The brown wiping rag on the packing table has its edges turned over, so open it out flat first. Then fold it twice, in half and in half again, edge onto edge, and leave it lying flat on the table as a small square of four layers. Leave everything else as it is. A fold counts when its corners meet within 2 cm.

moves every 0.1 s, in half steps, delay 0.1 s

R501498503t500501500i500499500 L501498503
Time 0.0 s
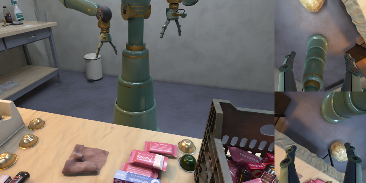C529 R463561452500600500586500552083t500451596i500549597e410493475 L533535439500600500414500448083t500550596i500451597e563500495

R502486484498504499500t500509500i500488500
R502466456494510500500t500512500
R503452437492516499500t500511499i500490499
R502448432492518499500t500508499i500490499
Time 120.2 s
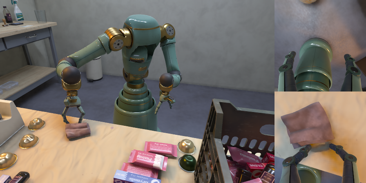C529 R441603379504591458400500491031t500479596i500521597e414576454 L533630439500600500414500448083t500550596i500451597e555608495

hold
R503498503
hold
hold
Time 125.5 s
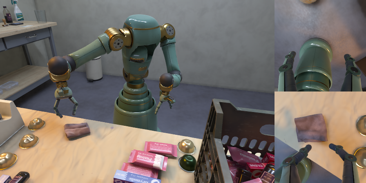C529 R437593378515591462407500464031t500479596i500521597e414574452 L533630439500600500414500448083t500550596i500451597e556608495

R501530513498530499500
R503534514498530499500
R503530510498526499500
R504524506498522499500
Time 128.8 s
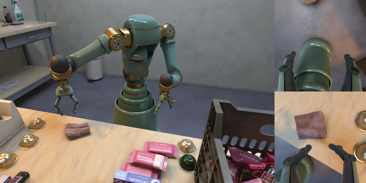C529 R436593380513591461405500468030t500479596i500520597e414576454 L533630439500600500414500448083t500550596i500451597e556608495

R509440531513500505500t500477500i500524500
R513432539517500506500t500476500i500528500
R514438542519500507500t500484500i500520499
R514444542521500506500t500491499
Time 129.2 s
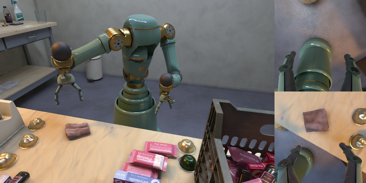C529 R438582386510595471405500468077t500456597i500544598e413571452 L533630439500600500414500448083t500550596i500451597e556608495

R515450544521500506500e494452489
R516456547522500509500e492450493
R515460549522500509500e493456495
R513470539519500505500e494460498
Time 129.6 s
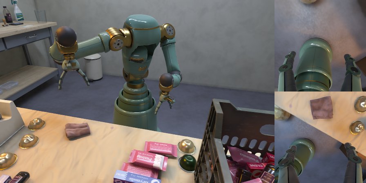C529 R441572396504599486405499467083t500450596i500549597e412562449 L533630439500600500414500448083t500550596i500451597e556608495

R509480531514500503500e492464503
R509486527511500504500e492466503
R508486524511500504500e496468500
R507488520509500504500e498474499 Le500496500
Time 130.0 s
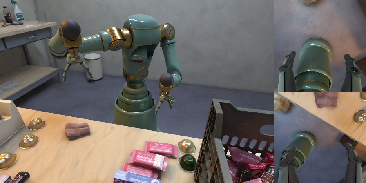C529 R443568402501600497405500468083t500450596i500549597e410554450 L533630439500600500414500448083t500550596i500451597e556608495

hold
hold
hold
hold
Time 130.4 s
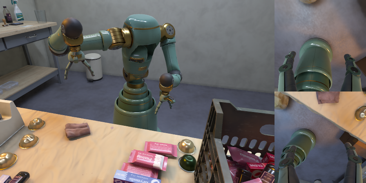C529 R444567404500600500405500467083t500450596i500549597e410551450 L533630439500600500414500448083t500550596i500451597e556607495

hold
hold
hold
hold
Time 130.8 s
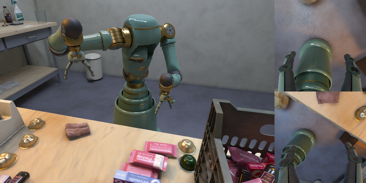C529 R444567404500600500405500467083t500450596i500549597e410551450 L533630439500600500414500448083t500550596i500451597e556607495

hold
hold
hold
hold
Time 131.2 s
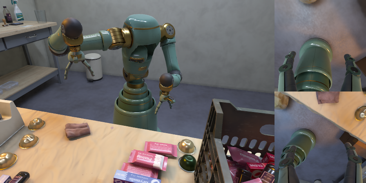C529 R444567404500600500405500467083t500450596i500549597e410551450 L533630439500600500414500448083t500550596i500451597e556607495

done
